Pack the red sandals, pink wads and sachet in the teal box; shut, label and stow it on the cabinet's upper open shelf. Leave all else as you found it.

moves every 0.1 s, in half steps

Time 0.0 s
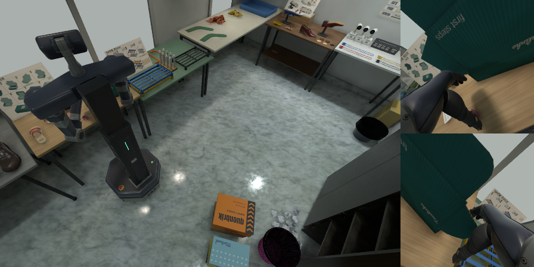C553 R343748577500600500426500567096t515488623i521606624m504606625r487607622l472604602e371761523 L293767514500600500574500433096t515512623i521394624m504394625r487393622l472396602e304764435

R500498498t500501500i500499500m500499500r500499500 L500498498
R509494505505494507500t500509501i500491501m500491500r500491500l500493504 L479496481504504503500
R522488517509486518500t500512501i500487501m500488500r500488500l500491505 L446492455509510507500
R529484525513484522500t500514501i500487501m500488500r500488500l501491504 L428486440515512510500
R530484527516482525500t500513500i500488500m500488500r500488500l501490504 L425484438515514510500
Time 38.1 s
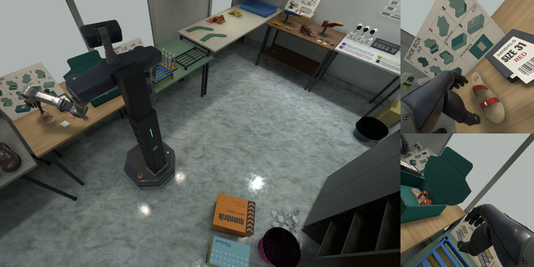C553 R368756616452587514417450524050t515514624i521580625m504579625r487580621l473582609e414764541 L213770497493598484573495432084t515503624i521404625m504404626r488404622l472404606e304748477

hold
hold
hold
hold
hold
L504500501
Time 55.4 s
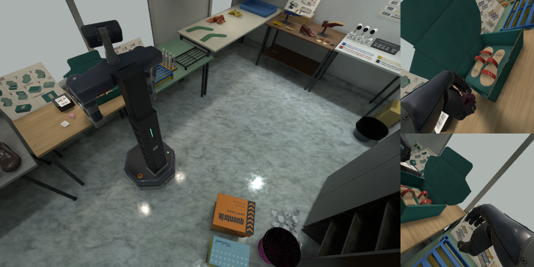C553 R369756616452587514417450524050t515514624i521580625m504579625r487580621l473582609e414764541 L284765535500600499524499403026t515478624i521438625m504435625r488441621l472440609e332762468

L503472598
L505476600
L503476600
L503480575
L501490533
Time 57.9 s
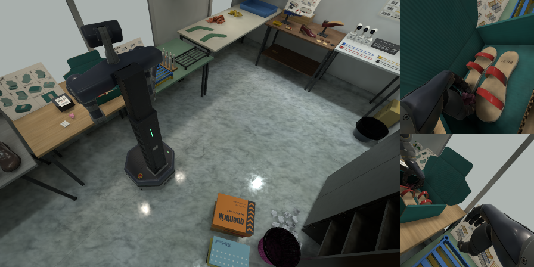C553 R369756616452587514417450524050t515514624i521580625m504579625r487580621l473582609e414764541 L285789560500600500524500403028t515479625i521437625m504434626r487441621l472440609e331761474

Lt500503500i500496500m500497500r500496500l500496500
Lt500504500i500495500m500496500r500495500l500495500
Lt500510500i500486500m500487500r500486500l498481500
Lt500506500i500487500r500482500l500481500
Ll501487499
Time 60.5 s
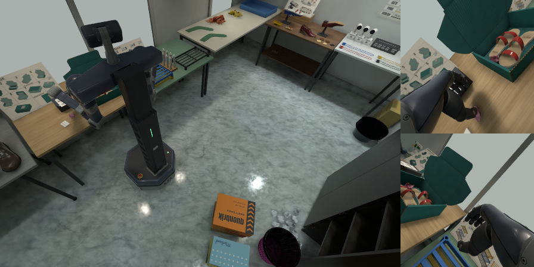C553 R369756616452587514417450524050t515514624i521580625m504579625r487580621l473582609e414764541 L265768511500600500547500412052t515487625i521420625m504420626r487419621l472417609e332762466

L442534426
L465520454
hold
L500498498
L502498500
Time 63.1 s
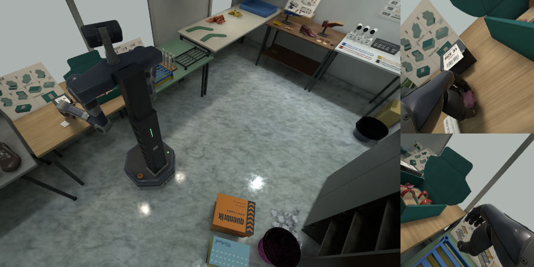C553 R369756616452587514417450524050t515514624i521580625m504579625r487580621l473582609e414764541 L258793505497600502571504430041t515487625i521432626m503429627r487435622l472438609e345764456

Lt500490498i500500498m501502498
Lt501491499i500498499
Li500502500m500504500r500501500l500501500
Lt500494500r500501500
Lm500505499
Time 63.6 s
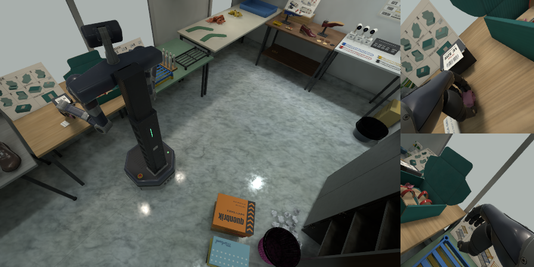C553 R369756616452587514417450524050t515514624i521580625m504579625r487580621l473582609e414764541 L258794505497600502571503430040t516484624i521430625m504428626r487436621l472434609e345764456

hold
hold
Lt500493499
L500494498
L500470498i500503499
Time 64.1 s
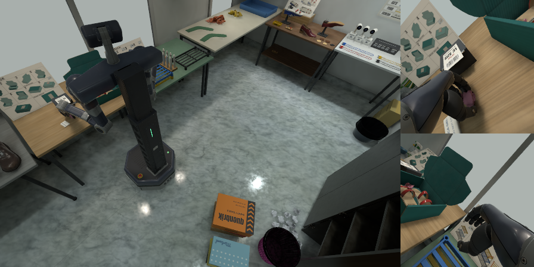C553 R369756616452587514417450524050t515514624i521580625m504579625r487580621l473582609e414764541 L258793505497600502571503430039t516483624i521431625m504429626r487436621l472435609e345764456

L502446500
L513438520500498500500t499494499m500505499
L526438542500496498500
L536438556500494500500t500493499
L541438563500494500500
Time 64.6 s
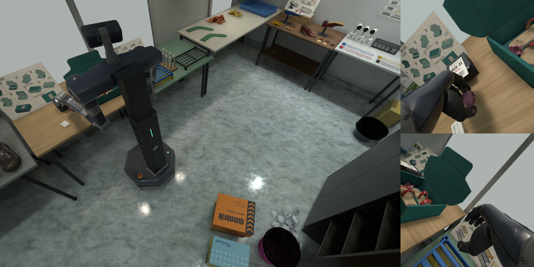C553 R369756616452587514417450524050t515514624i521580625m504579625r487580621l473582609e414764541 L263777513497600502573504432038t515483624i521431625m504429626r487436621l472435609e341764460

L542440567500494500500
L542442567500494500500
L540444567500494500500
L540448567500494498500
L539456573500494498500
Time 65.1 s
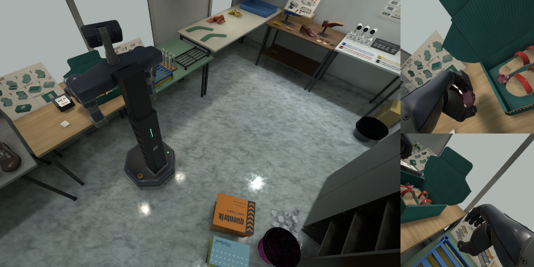C553 R369756616452587514417450524050t515514624i521580625m504579625r487580621l473582609e414764541 L275761532497600502577503437037t515483624i521432625m504430626r487436621l472435609e333762470

L539466579500492500500e483482558
L534478582502492500500
L532492584502492500500
L529504587500492500500
L529512591500492500500t500492500i500504500m500506499r500502500l500501500
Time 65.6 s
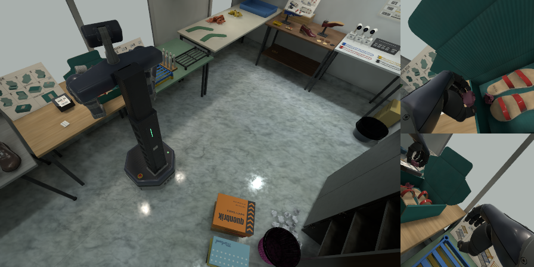C553 R369756616452587514417450524050t515514624i521580625m504579625r487580621l473582609e414764541 L283757553497600502582503443037t515483624i521432625m504430626r487436621l472435609e330757484

L529514591502492500500
L528510583502492500500
L517504547
L506500513
hold
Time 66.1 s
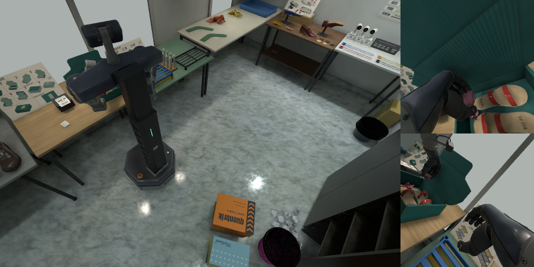C553 R369756616452587514417450525050t515514624i521580625m504579625r487580621l473582609e414764541 L290760573497600501585503448036t515483625i521433625m504431626r487438621l472436609e330752494

hold
L501500496
hold
L501500496500498500500
hold
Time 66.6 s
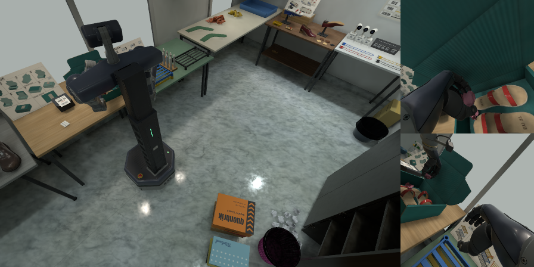C553 R369756616452587514417450525050t515514624i521580625m504579625r487580621l473582609e414764541 L290760573497600502585503448035t515482625i521433625m504431626r487438621l472436609e330752494

hold
L498530498
L496562499
L496574499
L498572498
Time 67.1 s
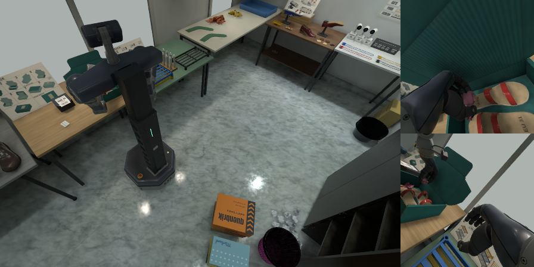C553 R369756616452587514417450525050t515514624i521580625m504579625r487580621l473582609e414764541 L289771573497600501586503448035t515482625i521433625m504431626r487438621l472436609e332755490

L501572496
L499568496
L498556498
L500542500
L500522500
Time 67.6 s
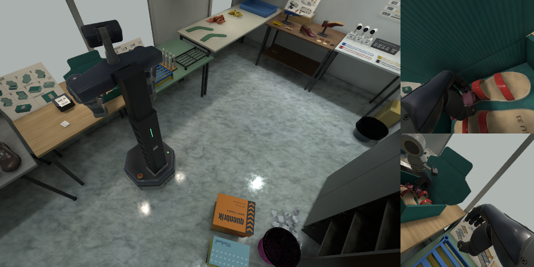C553 R369756616452587514417450524050t515514624i521580625m504579625r487580621l473582609e414764541 L289788573497600502586503448035t515482625i521433625m504431626r487438621l472436609e334757484

hold
L500498498
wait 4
L500496498
hold
hold
hold
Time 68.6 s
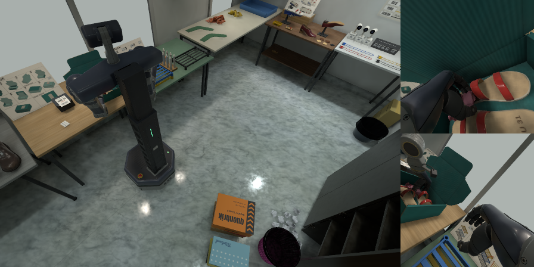C553 R369756616452587514417450524050t515514624i521580625m504579625r487580621l473582609e414764541 L289789573497600502586503448035t515482625i521433625m504431626r487438621l472436609e334757484

Lt500496499i500501500m500502499
Lt500501500i500501500m500501500
Lt500502500i500499500m500499500r500498500l500498500
Lt500503500i500497500m500497500r500497500l500497500
Lt500503500i500495500m500496500r500495500l500495500
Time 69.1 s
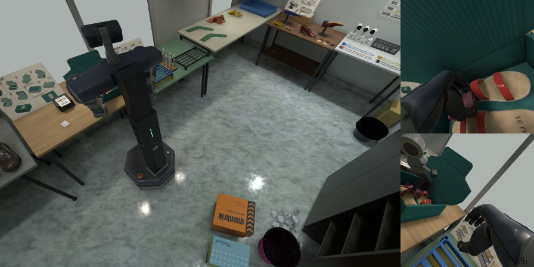C553 R369756616452587514417450524050t515514624i521580625m504579625r487580621l473582609e414764541 L289789573497600502586503448040t515485625i521431626m504429626r487436621l472433609e334757484

Lt500506500i500490500m500491500r500489500l500488500
Li500488500m500490500r500483500l500484500
Lt500502499m500492499r500487500
Lt500499499m500497499r500492500l501493500
Li500499500l501498500
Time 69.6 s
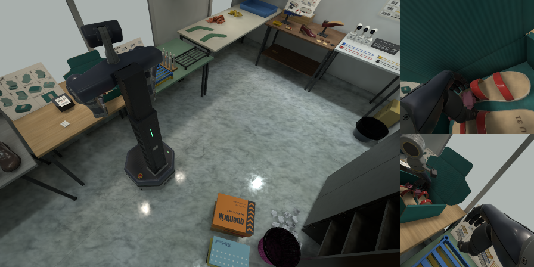C553 R369756616452587514417450524050t515514624i521580625m504579625r487580621l473582609e414764541 L289789573497600502586503448056t515489624i521418626m504418625r487418622l472415610e334757484

L498478498t500499500r500499500
L498442498
L497420493
L498416490m501499500
L494432475
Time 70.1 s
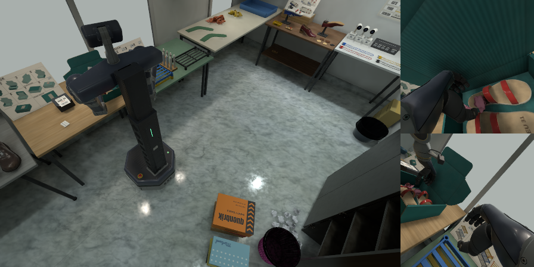C553 R369756616452587514417450524050t515514624i521580625m504579625r487580621l473582609e414764541 L288771572497600502586504448055t515488624i521418626m504418625r487418622l473416610e332756488

L483456451
L475476427498500498500
L471484413
L472488405498500498500
L472490405
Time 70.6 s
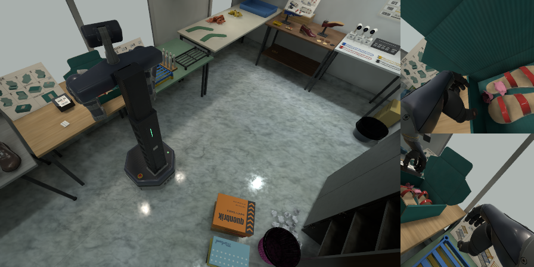C553 R369756616452587514417450524050t515514624i521580625m504579625r487580621l473582609e414764541 L281766550498600501586502448055t515488624i521418626m504418625r487418622l473416610e332759479

L470494408
L467500410498498498500
L465506410
L463510411
L461512411
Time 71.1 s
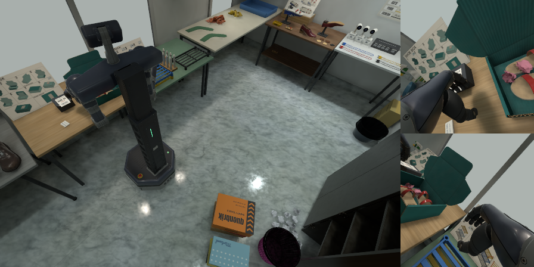C553 R369756616452587514417450524050t515514624i521580625m504579625r487580621l473582609e414764541 L271767525499600501586501449055t515488624i521418626m504418625r487418622l473416610e336763468

L459512409
L459512409
L459512411
L459512411
L461512411
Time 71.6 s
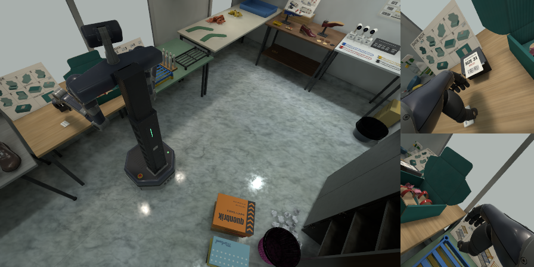C553 R369756616452587514417450524050t515514624i521580625m504579625r487580621l473582609e414764541 L259770500499600501586501449055t515488624i521418626m504418625r487418622l473416610e339764462

L463512411
L463512411498500500500
L472508431
L487504468
hold
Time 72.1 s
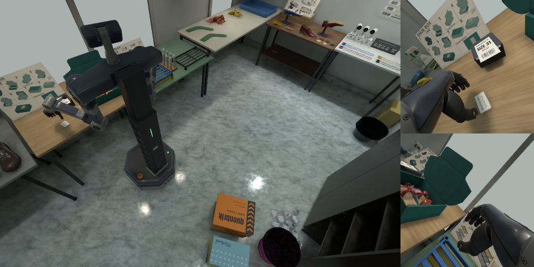C553 R368756616452587514417450524050t515514624i521580625m504579625r487580621l473582609e414764541 L252773484500600500586500449055t515488624i521418626m504418625r487418622l473416610e336764462

hold
hold
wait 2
L502500500
hold
hold
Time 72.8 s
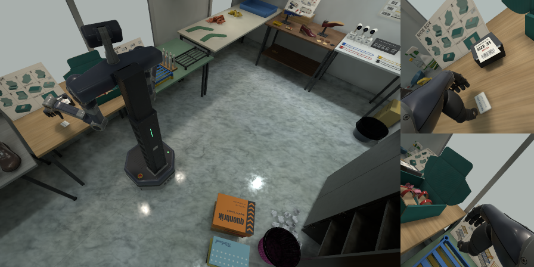C553 R369756616452587514417450524050t515514624i521580625m504579625r487580621l473582609e414764541 L252773484500600500586500449055t515488624i521418626m504418625r487418622l473416610e337764462

hold
L502530500t500508500i500492500m500492500r500491500l500492499
L502560502t500515500i500485500m500485500r500485500l500487496
L501570504500502500500
L501564504l500495498
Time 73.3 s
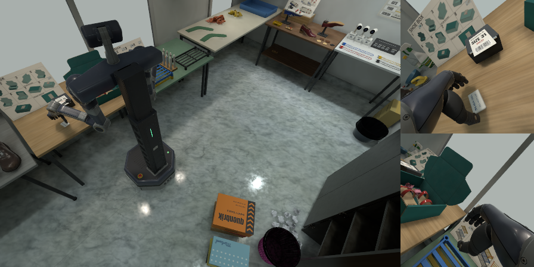C553 R369756616452587514417450524050t515514624i521580625m504579625r487580621l473582609e414764541 L252785485500600499586500448083t515502624i521404626m504404625r487404622l473406607e342764459

L504558503
L504548501
L502528498
hold
hold
hold
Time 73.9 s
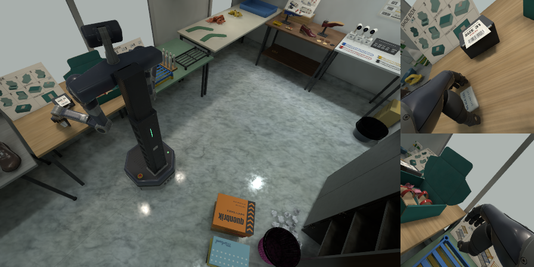C553 R369756616452587514417450524050t515514624i521580625m504579625r487580621l473582609e414764541 L252794486500600500586500448085t515503624i521403626m504403625r487403622l472403606e346764457

Lt500490500i500507500m500509500r500508500l500507503
Lt500487500i500511500m500512500r500512500l500510503
Lt500487500i500510500m500512500r500512500l500511502
Lt500488500i500510500m500512500r500512500l500512501
Lt500489500i500511500m500512500r500512500l500512500
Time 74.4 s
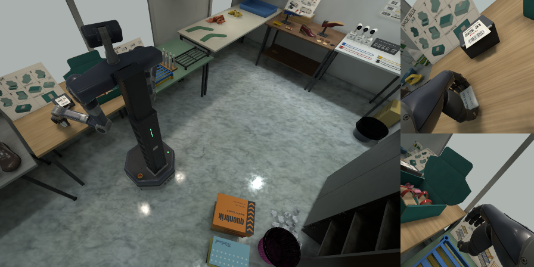C553 R369756616452587514417450524050t515514624i521580625m504579625r487580621l473582609e414764541 L252794486500600500586500448056t515489624i521417626m504418626r487420622l472419609e346764457

Lt500501500i500511500m500499500r500511500l500505500
Lt500497500i500499500m500500499r501500500l500499500
Lt500490499i500499499m500501499r500497500
Lt500484499i499501499m500503499r500495500
Lt500489499r500498500
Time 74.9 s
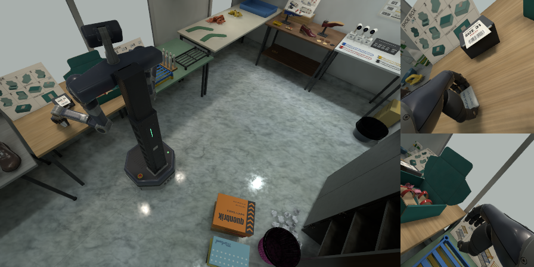C553 R369756616452587514417450524050t515514624i521580625m504579625r487580621l473582609e414764541 L252794486499600499586500448055t516487624i521417625m504418625r487421622l472420609e346764457

Lt500495500i500503500m500503500
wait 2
L500486498
L501462496
L511446506502506500500t500493500i500504500m500504500r500501500l500503500
L530446527500512500500t500493499i500505500m500504500l500504500
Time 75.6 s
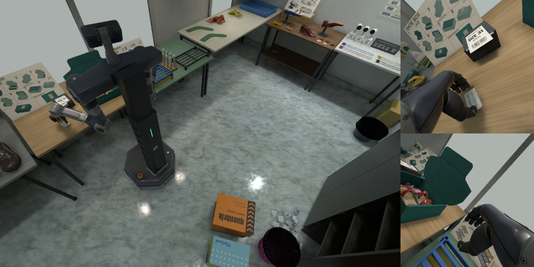C553 R368756616452587514417450524050t515514624i521580625m504579625r487580621l473582609e414764541 L253787486500600500585500447046t516482624i521421625m504421625r488421622l472421609e344764458

L546452545500518500500t499498500i500503500r500503500l500502500
L553456553500522500500t499497500i500505500m500505500r500505500l500504500
L558458557500524498500i500505500m500505500r500505500l500503500
L561458562500524498500t500501500i500501500m499500500r500505500
L561456562500524500500t500496500i500502500m500501500
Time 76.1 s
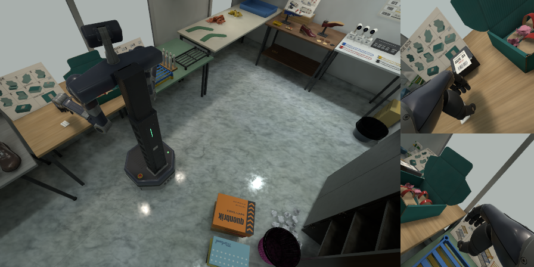C553 R369756616452587514417450524050t515514624i521580625m504579625r487580621l473582609e414764541 L268774501500600500572500431035t515478624i521427625m504427625r488427622l472426609e345764457

L559456562500524500500t500499500m500502500
L557456563500524498500t500497500i500503500m500502500
L557456563502526498500t500501500i500501500m500501500
L555460563502526500500
L553466563500526500500
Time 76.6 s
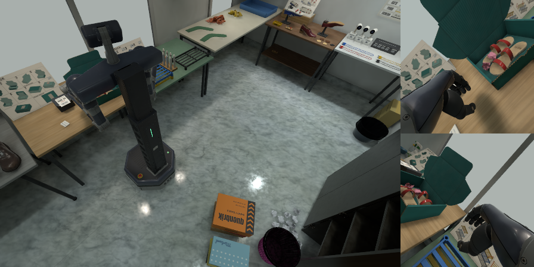C553 R369756616452587514417450524050t515514624i521580625m504579625r487580621l473582609e414764541 L284763519499600500553500416032t515477624i521429625m504429625r488429622l472427609e339764461

L551472564500528498500
L551478566500528498500
L550482570500530500500
L550486572502530500500
L549492574502530498500
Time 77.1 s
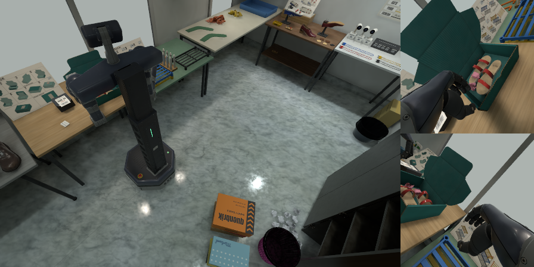C553 R369756616452587514417450524050t515514624i521580625m504579625r487580621l473582609e414764541 L298757538499600500528500404033t515477624i521429625m504429625r488429622l472427609e333762471

L547500576500532498500
L543504575500534500500
L543506573502534500500
L544506571502532500500e494484540
L544504571502532500500
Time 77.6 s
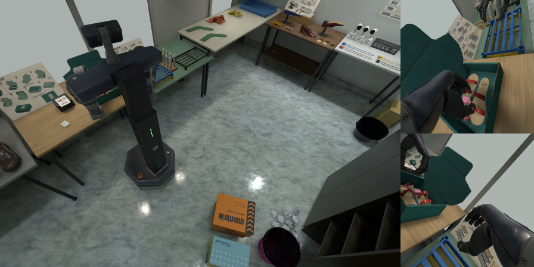C553 R369756616452587514417450524050t515514624i521580625m504579625r487580621l473582609e414764541 L311758560500600499496499400033t515477624i521429625m504429625r488429622l472427609e329758482

L545504574502534498500
L546504572502534500500
L537502552502524500500
L517500521502510500500
L504500501
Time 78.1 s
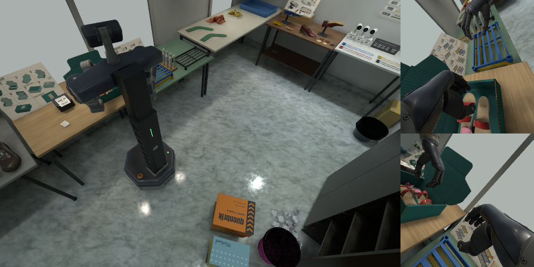C553 R369756616452587514417450525050t515514624i521580625m504579625r487580621l473582609e414764541 L321759576500600499472499404033t515477624i521429625m504429625r488429622l472427609e327752492

hold
hold
hold
hold
L499498496
hold
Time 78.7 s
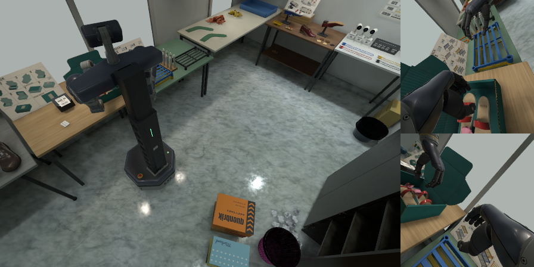C553 R369756616452587514417450525050t515514624i521580625m504579625r487580621l473582609e414764541 L321759575500600500472500404033t515477624i521429625m504429625r488429622l472427609e327753491

hold
hold
L471506463500486500500t500509500i500491500m500491500r500491500l500491500
L442510430500472500500t500517500i500483500m500483500r500486500l500483499
L434510417500466498500t500524500i500477500m500477500r500478500l500480497
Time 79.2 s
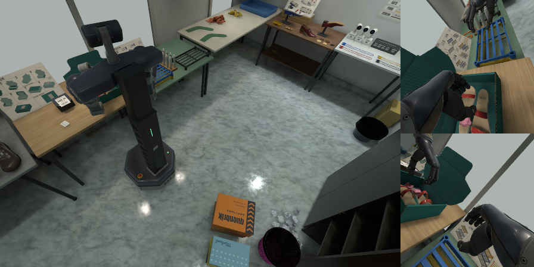C553 R369756616452587514417450525050t515514624i521580625m504579625r487580621l473582609e414764541 L314760568500600500483500402050t515485624i521420626m504420625r488421622l472417610e328756486

L438510418500466500500i500483500r500482500l500486497
L442512418500468500500l500493497
L442512416500466500500
L442512416498466500500m500499500
L444510419498468500500
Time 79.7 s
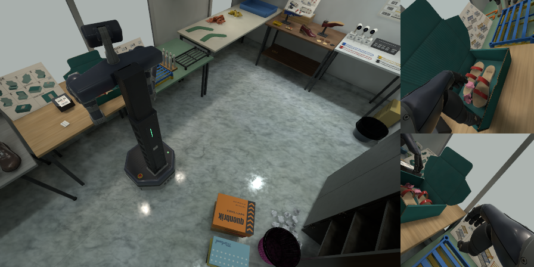C553 R369756616452587514417450524050t515514624i521580625m504579625r487580621l473582609e414764541 L297764545500600500516500401084t515503624i521403626m504404625r488403622l473406607e332761471

L442508418500466502500
L442508416500466502500
L442512418498468500500
L439514420498468500500
L440514418500466500500
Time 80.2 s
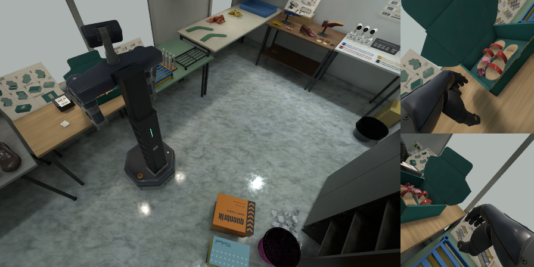C553 R369756616452587514417450524050t515514624i521580625m504579625r487580621l473582609e414764541 L280767523500600500546500411085t515503624i521403626m504403625r488403622l473406607e337764463

L442512416500466500500
L444510415500466500500
L446510415498466500500
L444512417498466502500
L440514418500466502500
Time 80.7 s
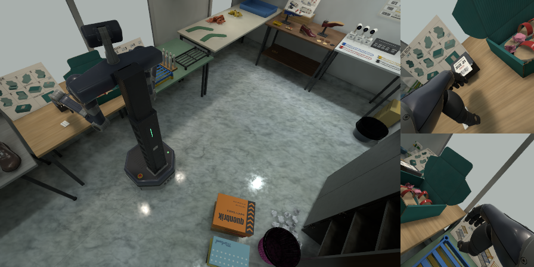C553 R369756616452587514417450524050t515514624i521580625m504579625r487580621l473582609e414764541 L264770500500600500573500431085t515503624i521403626m504403625r488403622l473406607e339764460

L438512418500468500500
L439508424500470500500
L463504454500480502500
L490500484
L502498498
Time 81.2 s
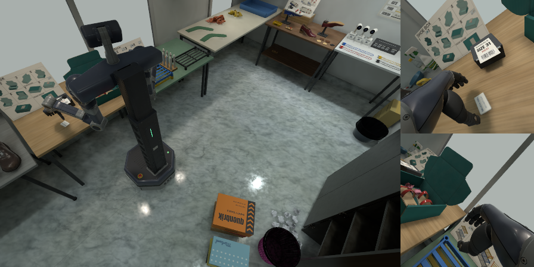C553 R368756616452587514417450524050t515514624i521580625m504579625r487580621l473582609e414764541 L251773485500600500586500449085t515503624i521403626m504403625r488403622l473406607e336763462

hold
hold
hold
hold
L502498502
hold
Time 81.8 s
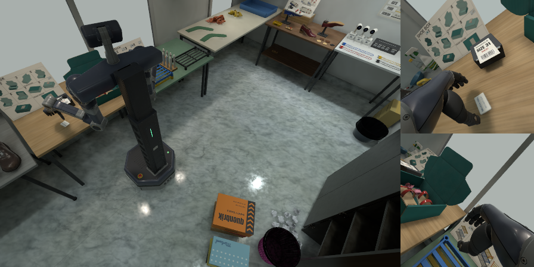C553 R368756616452587514417450524050t515514624i521580625m504579625r487580621l473582609e414764541 L252773485500600500586500448085t515503624i521403626m504403625r488403622l473406607e336764462

hold
L502500498
hold
L502518498
L501550496500498500500
L503570496
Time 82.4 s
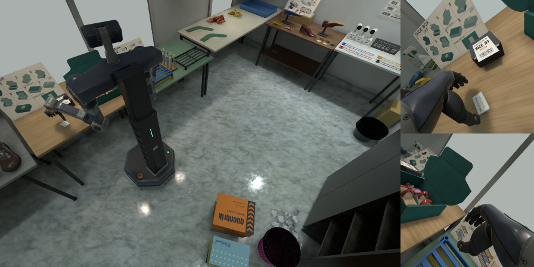C553 R369756616452587514417450524050t515514624i521580625m504579625r487580621l473582609e414764541 L252778485500600500586500449085t515503624i521403626m504403625r488403622l473406607e339764460

L503570496500496500500
L501564496
L500554498
L502538498
L500516498
